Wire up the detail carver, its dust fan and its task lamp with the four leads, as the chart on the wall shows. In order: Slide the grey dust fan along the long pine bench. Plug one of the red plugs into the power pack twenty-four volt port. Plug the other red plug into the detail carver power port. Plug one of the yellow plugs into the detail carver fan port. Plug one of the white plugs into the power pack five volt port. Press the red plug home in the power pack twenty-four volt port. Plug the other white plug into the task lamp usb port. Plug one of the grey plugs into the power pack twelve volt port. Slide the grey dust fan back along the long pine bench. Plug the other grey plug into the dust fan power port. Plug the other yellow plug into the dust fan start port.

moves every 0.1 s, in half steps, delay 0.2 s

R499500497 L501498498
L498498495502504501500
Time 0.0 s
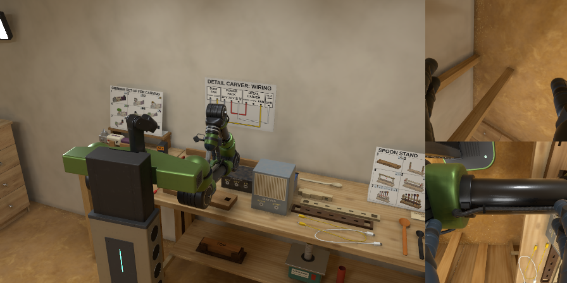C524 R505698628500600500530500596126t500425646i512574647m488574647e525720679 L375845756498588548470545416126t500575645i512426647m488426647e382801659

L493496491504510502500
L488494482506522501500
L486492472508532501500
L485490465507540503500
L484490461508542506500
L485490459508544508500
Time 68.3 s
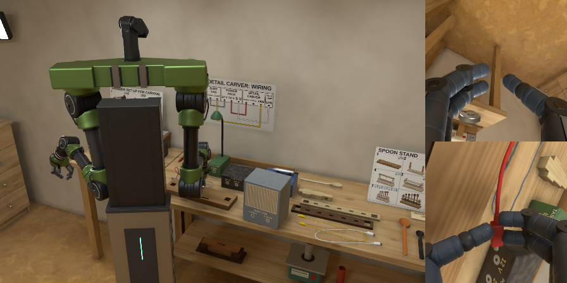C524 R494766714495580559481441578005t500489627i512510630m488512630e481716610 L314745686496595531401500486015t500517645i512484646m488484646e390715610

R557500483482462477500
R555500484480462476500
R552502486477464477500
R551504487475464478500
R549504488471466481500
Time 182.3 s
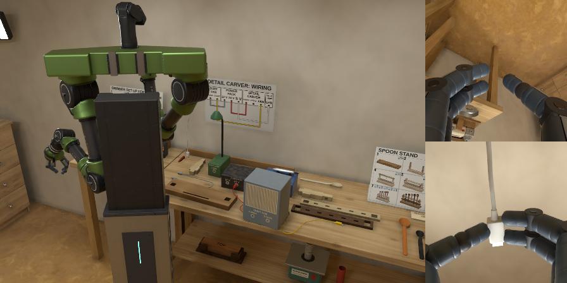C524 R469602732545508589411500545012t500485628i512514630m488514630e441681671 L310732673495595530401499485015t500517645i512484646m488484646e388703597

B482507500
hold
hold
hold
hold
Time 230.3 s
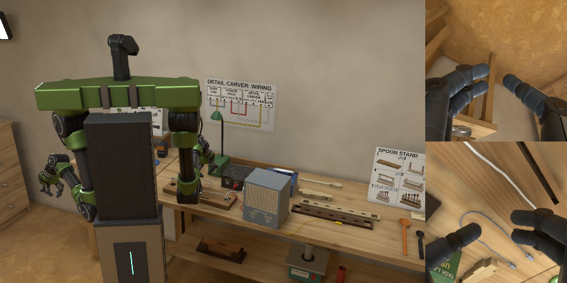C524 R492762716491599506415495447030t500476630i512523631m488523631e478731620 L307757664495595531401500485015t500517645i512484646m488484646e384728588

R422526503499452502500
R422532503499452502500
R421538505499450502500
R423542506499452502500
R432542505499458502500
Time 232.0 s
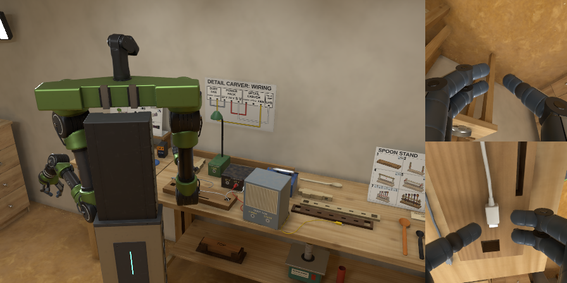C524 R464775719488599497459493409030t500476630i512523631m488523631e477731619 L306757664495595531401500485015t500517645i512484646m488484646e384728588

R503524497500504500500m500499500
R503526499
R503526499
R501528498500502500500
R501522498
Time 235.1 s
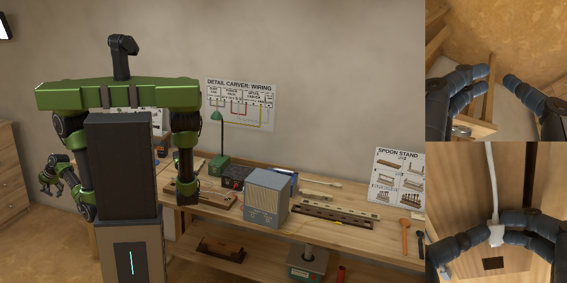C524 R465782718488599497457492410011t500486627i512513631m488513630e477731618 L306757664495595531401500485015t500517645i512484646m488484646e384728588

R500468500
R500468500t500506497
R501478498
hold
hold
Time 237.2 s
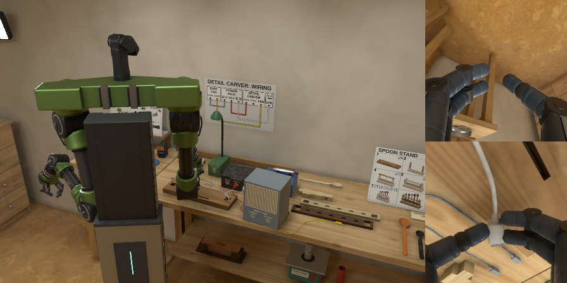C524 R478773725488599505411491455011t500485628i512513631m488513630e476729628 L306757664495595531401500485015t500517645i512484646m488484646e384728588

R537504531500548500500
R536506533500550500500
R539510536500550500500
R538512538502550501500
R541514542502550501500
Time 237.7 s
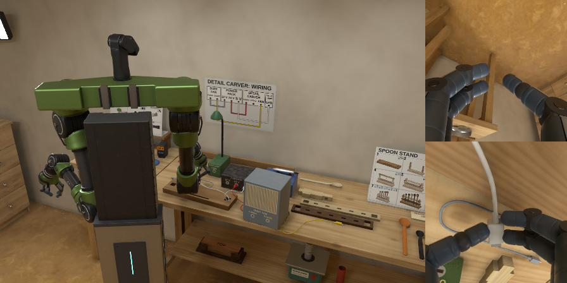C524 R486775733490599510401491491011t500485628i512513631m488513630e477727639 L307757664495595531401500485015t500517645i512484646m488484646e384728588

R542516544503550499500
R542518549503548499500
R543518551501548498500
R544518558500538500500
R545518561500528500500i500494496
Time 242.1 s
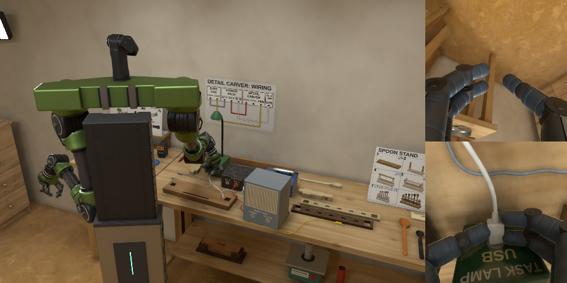C524 R505783759493598516409487539011t500486627i512513630m488513630e484707674 L306757663495595531401500485015t500517645i512484646m488484646e384728588

hold
R509498515
hold
R510498517
hold
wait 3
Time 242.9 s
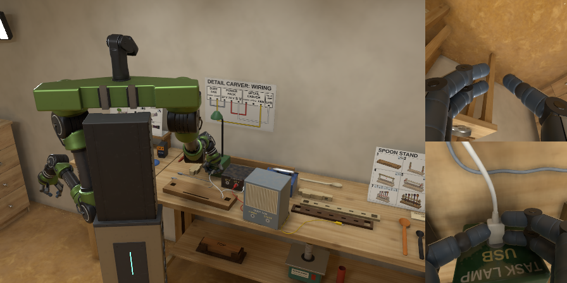C524 R506783760493598516409487538010t500486627i512513630m488513630e484707675 L306757663495595531401500485015t500517645i512484646m488484646e384728588

hold
R503498503
R502498501
R499498497
R499498493
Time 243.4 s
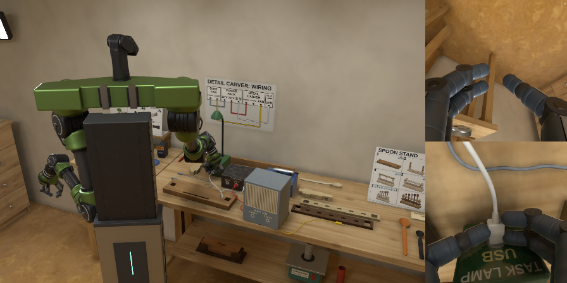C524 R506783760493598516409487539010t500486627i512513630m488513630e484707674 L306758664495595531401500485015t500517645i512484646m488484646e384728588

R497498492
R497498492
Rt500509495i500491495m500491495
Rt500510495i500490495m500490495
hold
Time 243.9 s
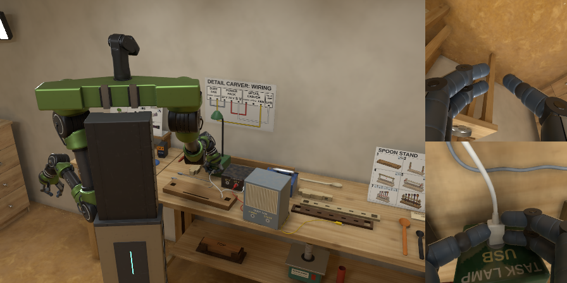C524 R506783760493598517409487539011t500486627i512513630m488513630e484708673 L307757664495595531401500485015t500517645i512484646m488484646e384728588

Rt500511494
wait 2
R500500496t500505497i500495497m500494497
R501498498t500499500i500499500m500499500
Rt500498500i500501500m500501500
Rt500498500i500503500m500503500
Rt500497500i500504500m500504500
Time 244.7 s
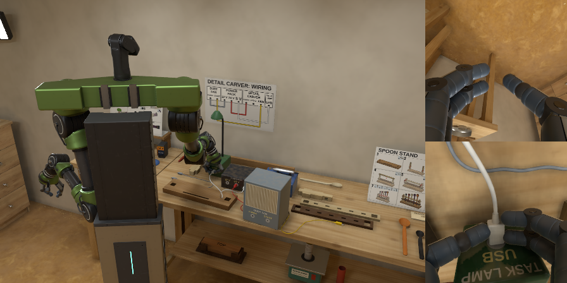C524 R506782760493598516409487539013t500484627i512514631m488514631e484708673 L307757664495595531401500485015t500517645i512484646m488484646e384728588

Rt500493501i500508500m500508500
Rm500506500
Rt500496501
R498498499t500499501
Rt500499501
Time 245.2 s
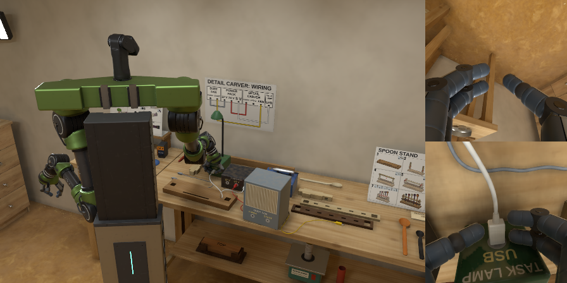C524 R506783760493598516409487539026t500478628i512521631m488521631e484708673 L307757664495595531401500485015t500517645i512484646m488484646e384728588

hold
R497490492
R494474484
R484458471500494500500t500501500i500499499m500499499
R469446460499484497500
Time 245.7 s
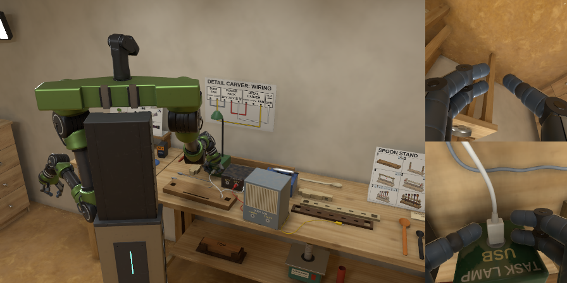C524 R505781759493598516409487539029t500476629i512523631m488523631e484709672 L307757664495595531401500485015t500517645i512484646m488484646e384728588

R454444456499472497500i500499499m500498499
R440446457497462497500i500499500m500499500
R431454463497456497500t500501500
R428466475497452497500t500503499i500498500m500498500
R432478490497452497500t500500501i500500501m500500501
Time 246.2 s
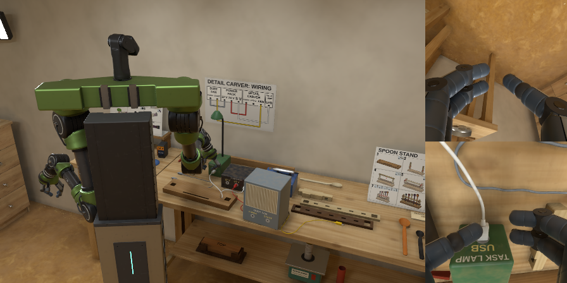C524 R496771752492599514403489521027t500478629i512521630m488521630e480717661 L307757664495595531401500485015t500517645i512484646m488484646e384728588

R440488502499452497500
R445492511499452497500m500501500
R447496512499450497500
R449500513498450499500
R450502515498452499500
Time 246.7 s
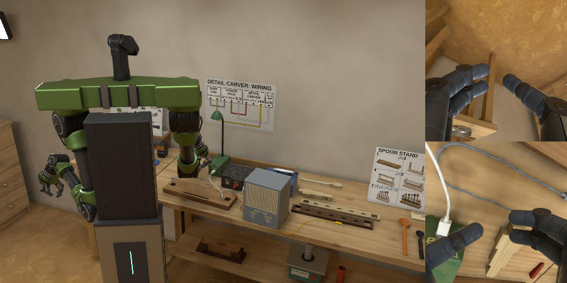C524 R484768752490599510401492488026t500478630i512521631m488521631e476719658 L307757664495595531401500485015t500517645i512484646m488484646e384728588

R449504517498452499500t500500499
R448506519501452498500
R447508521501452498500i500499500
R448512523501452498500
R450516524498452499500m500499500
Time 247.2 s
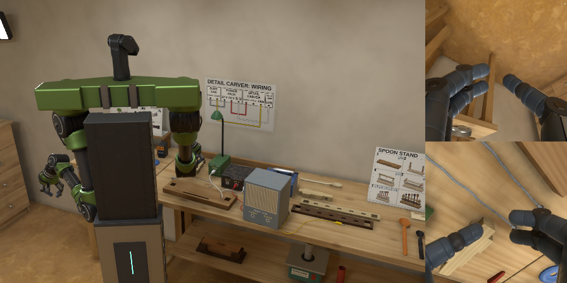C524 R473769756489599505411492455026t500478629i512521631m488521631e473718659 L306757664495595531401500485015t500517645i512484646m488484646e384728588

R451520527498452499500
R452524529498452499500
R453528534501452498500
R456534536501452498500
R458538541500452500500
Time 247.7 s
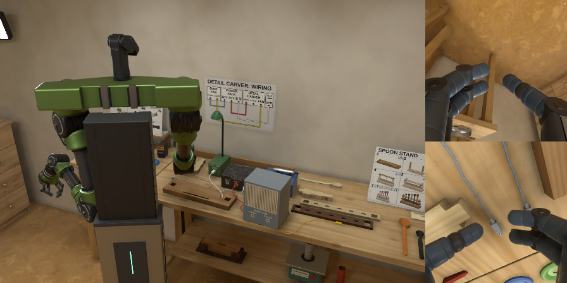C524 R463774762490599499431492428025t500478629i512520631m488520630e470715664 L306757664495595531401500485015t500517645i512484646m488484646e384728588

R464540539500456500500
R470536535500462500500
R481528524500474500500
hold
R497506503502494501500
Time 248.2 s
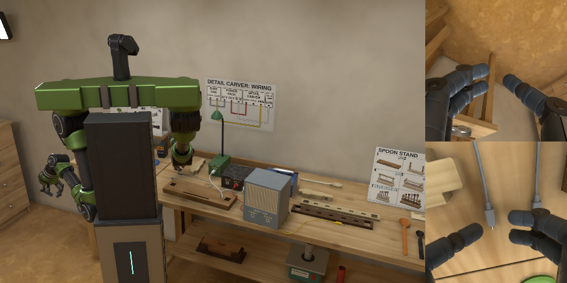C524 R456782770491599496454492412025t500478629i512520631m488520630e468708673 L306757664495595531401500485015t500517645i512484646m488484646e384728588

hold
hold
hold
R501502498
R503508499
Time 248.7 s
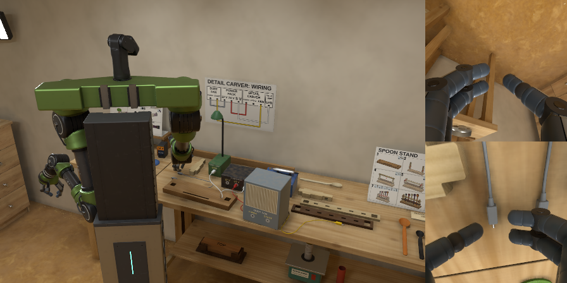C524 R456783771491599496456492410025t500478629i512520631m488520630e467707673 L306757664495595531401500485015t500517645i512484646m488484646e384728588

R503514499500502500500
R503520499
R503524499500504500500
R505526498
R503526497
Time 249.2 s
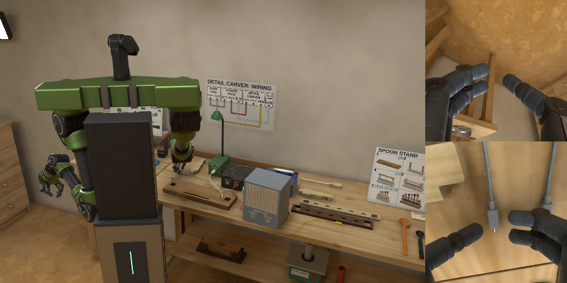C524 R456785771491599496456492411025t500478629i512520631m488520630e467707674 L306757664495595531401500485015t500517645i512484646m488484646e384728588

R503524497
R502520496
R502516496
hold
hold
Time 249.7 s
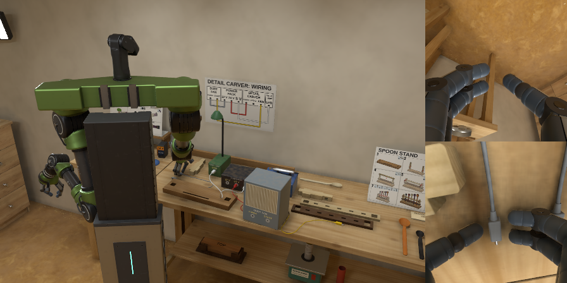C524 R456791771491599496455492411025t500478629i512520631m488520630e467704677 L306757664495595531401500485015t500517645i512484646m488484646e384728588

Rt500500501
R500502496500502500500
Rt500503501i500495499m500496500
R500502496t500504501m500495500
Rt500504501i500495500m500495500
Rt500504501i500495500m500495500
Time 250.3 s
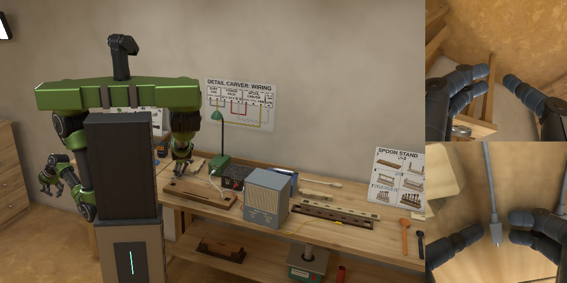C524 R456791771491600497454493411021t500480629i512518631m488518631e467704677 L306757664495595531401500485015t500517645i512484646m488484646e384728588

Rt500504501i500495500m500495500
Rt500504501i500495500m500495500
Rt500499501i500495500m500498500
Rt500502499i500498499m500498499
Rt500506496i500496497m500495497
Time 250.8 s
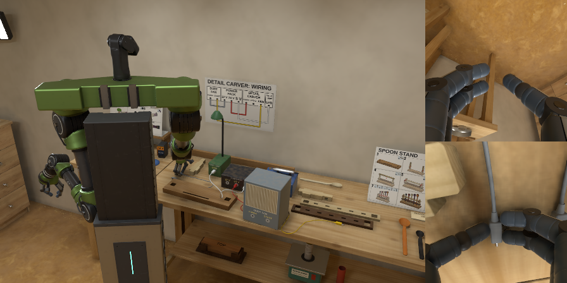C524 R456791771491600497454493412010t500486629i512512631m488512631e467704677 L306757664495595531401500485015t500517645i512484646m488484646e384728588

Rt500511493i500493495m500492495
hold
Ri500492496m500492496
hold
hold
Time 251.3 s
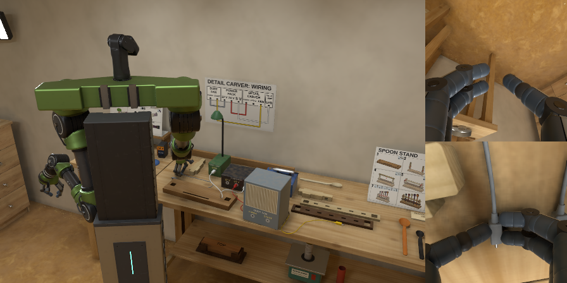C524 R456791771491600496454493412007t500487627i512511630m488511630e467704677 L306757664495595531401500485015t500517645i512484646m488484646e384728588

Rt500508497i500493497m500494497
R501494498t500506497i500494497
R501490498t500508497
R501482498t500507497
R501476498t500506497m500495498
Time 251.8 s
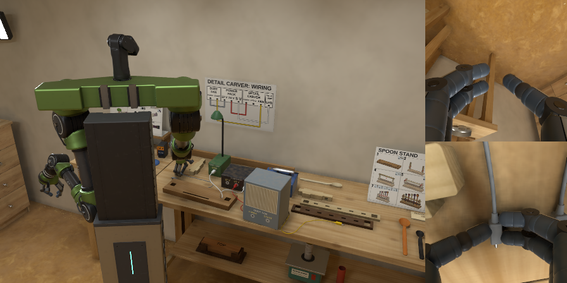C524 R456791771491600496454492412007t500487628i512511630m488511630e467704677 L306757664495595531401500485015t500517645i512484646m488484646e384728588

R499472497i500494497
R500470496
R501468498
R503468499
hold
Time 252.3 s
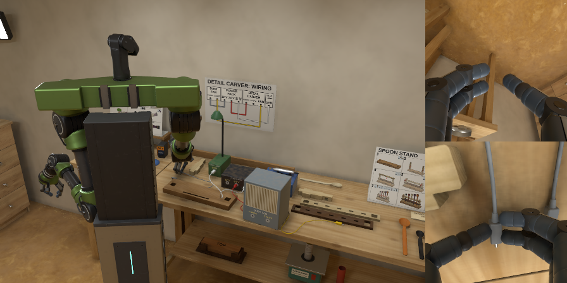C524 R456787771491600496454493412007t500487628i512511630m488512630e467706674 L306757664495595531401500485015t500517645i512484646m488484646e384728588

hold
R501494498
R501496498
hold
hold
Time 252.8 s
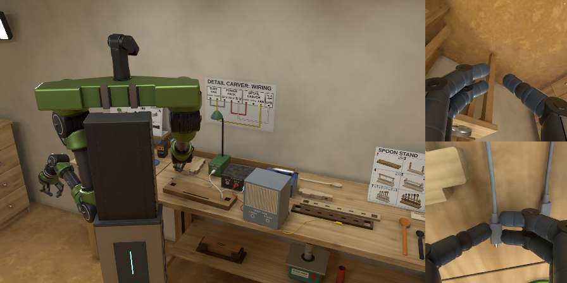C524 R457783771491600496454492412007t500487628i512511630m488512630e468707674 L306757664495595531401500485015t500517645i512484646m488484646e384728588

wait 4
R507482494503504503500
R511462490508508508500
R515434480514514513500
R518410473517520516500
R516394468520524520500i500493496m500494496
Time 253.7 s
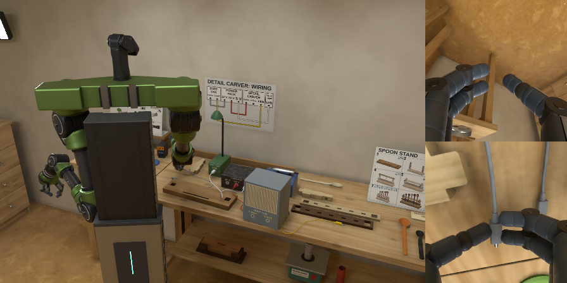C524 R458779770488599500451494413007t500487628i512511630m488512630e469711669 L306758664495595531401500485015t500517645i512484646m488484646e384728588

R516388468520526520500t500507497m500493496
R514388469522526520500t500509496i500492495m500492496
R513390471522526520500t500509495i500491495m500492496
R513390471521524522500
R510390472521526522500
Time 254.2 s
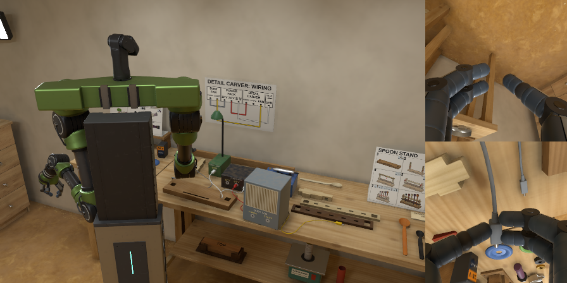C524 R461757765476595518437499422007t500487628i512511630m488511630e473720656 L306757664495595531401500485015t500517645i512484646m488484646e384728588

R509390474524528521500
R507392473526530520500
R505392474527532518500
R503392473527532518500
R500390474529534519500
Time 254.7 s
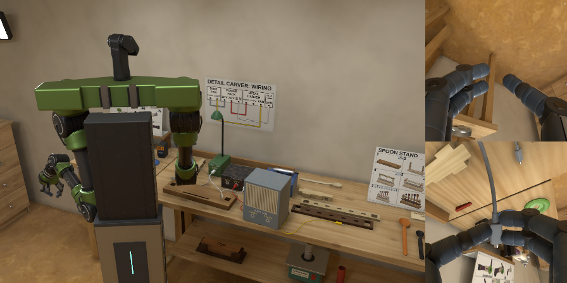C524 R462735760469587539423502436007t500487628i512511630m488511630e474724648 L307757664495595531401500485015t500517645i512484646m488484646e384728588

R501390472529534519500
R500392474530534517500
R500396474530534517500
R495396476530534517500
R494396478530532517500t500507497i500492495m500493496
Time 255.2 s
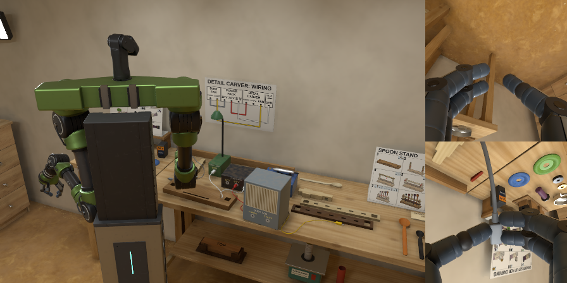C524 R462713755472572563410502457007t500487628i512511630m488511630e473725644 L306757664495595531401500485015t500517645i512484646m488484646e384728588

R494392480531532514500t500506498i500493496m500494497
R494390480534532508500
R490388483534534506500t500506497
R486388483535534504500
R481386488535534504500t500508496i500492495m500493496
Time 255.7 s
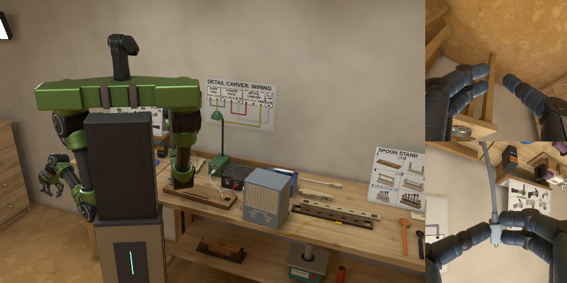C524 R461692752483554582402502479008t500487629i512511630m488511630e469725644 L306757664495595531401500485015t500517645i512484646m488484646e384728588

R477386488535532504500t500507497i500493496m500494497
R474386491536532503500t500506497m500495497
R473392493536532503500
R474406495530528502500
R480426496525522502500
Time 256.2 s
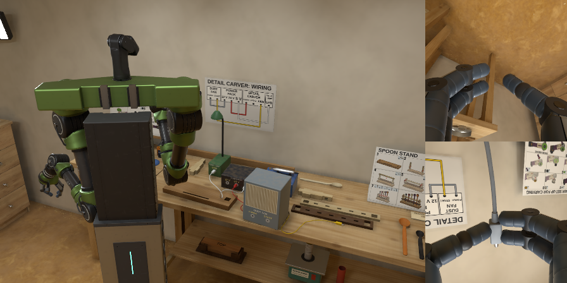C524 R457669750503532595400502502008t500487629i512511630m488511630e460720651 L306757664495595531401500485015t500517645i512484646m488484646e384728588

R488454497
R497478497508508501500
R501492498
hold
hold
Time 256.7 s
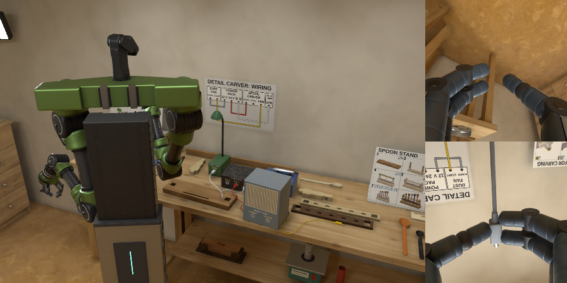C524 R454659750512522597401500513008t500487629i512511630m488511630e454717654 L306758664495595531401500485015t500517645i512484646m488484646e384728588

hold
R502498496
hold
hold
hold
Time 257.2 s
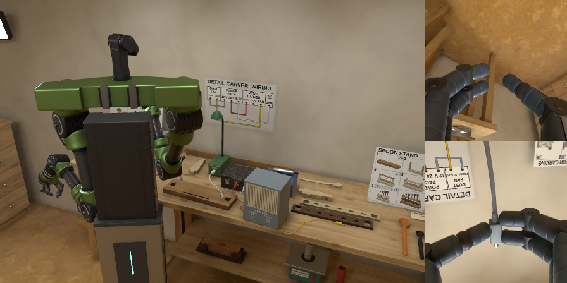C524 R454659750512521597401500513008t500487629i512511630m488511630e454717654 L306758664495595531401500485015t500517645i512484646m488484646e384728588

hold
hold
hold
hold
hold
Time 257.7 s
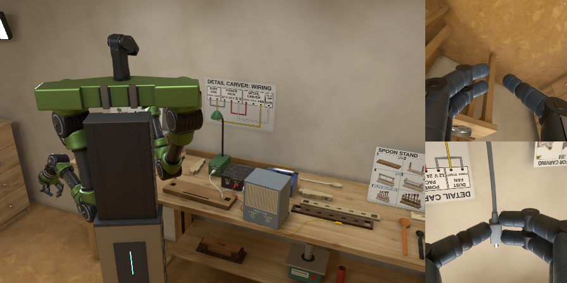C524 R454659750512521597401500513008t500487629i512511630m488511630e454717654 L306758664495595531401500485015t500517645i512484646m488484646e384728588

hold
hold
hold
hold
hold
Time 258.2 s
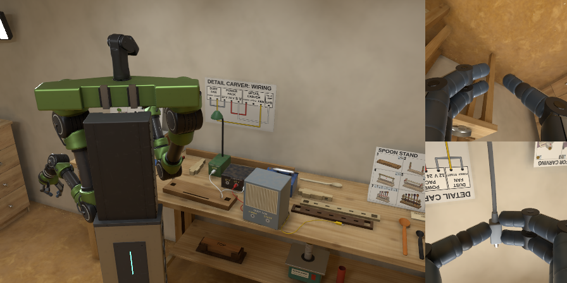C524 R454659750512521597401500513008t500487629i512511630m488511630e454717654 L306758664495595531401500485015t500517645i512484646m488484646e384728588

hold
hold
hold
hold
hold
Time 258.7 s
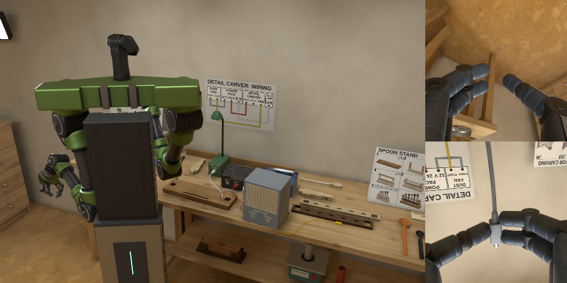C524 R454659750512521597401500513008t500487629i512511630m488511630e454717654 L306758664495595531401500485015t500517645i512484646m488484646e384728588

R502488496502500501500
R502478496504502500500
R503462493507506499500
R506450487509508500500
R508446482510510498500
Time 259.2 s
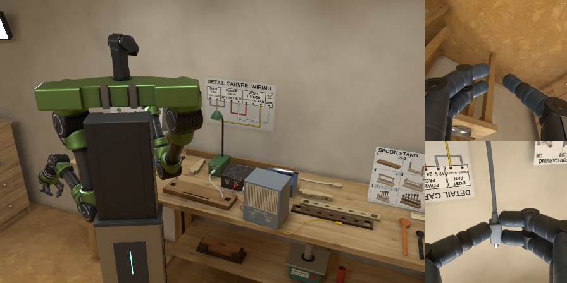C524 R454657750513520597401500514008t500487629i512511630m488511630e453716655 L306757664495595531401500485015t500517645i512484646m488484646e384728588

R510448478510510498500
R509458475510510498500
R511468474512512498500
R513478471509512500500
R516484468507514499500
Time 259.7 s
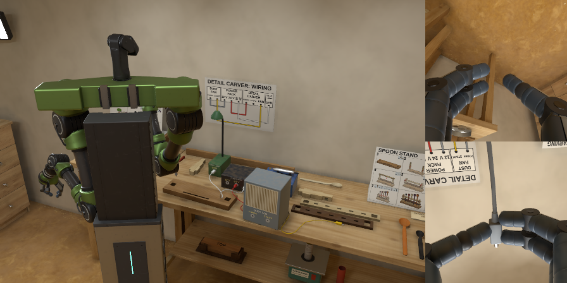C524 R456647746520513597402500521008t500487629i512511630m488511630e450714658 L306758664495595531401500485015t500517645i512484646m488484646e384728588

R517490461504514500500
R518494458503514499500
R519498451503514499500
R520498448503514499500
R519498445504514500500
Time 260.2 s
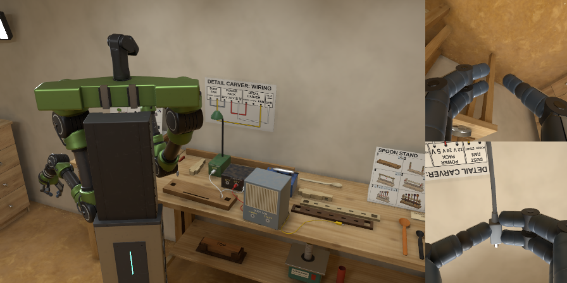C524 R459645739529510595404500530008t500487629i512511630m488511630e449715656 L306758664495595531401500485015t500517645i512484646m488484646e384728588

R519498445504516500500
R519500445503514499500
R517502446500514500500
R515506445500512500500
R516510448500512500500
